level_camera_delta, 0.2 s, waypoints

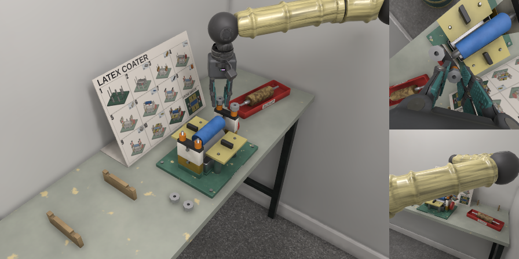R 80 619 913, 0 100 0, -100 0 -3, 27. Base. Camera 792, 0 63 77, 100 0 0

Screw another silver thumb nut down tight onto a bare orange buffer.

R499500500501552500473 B500500500
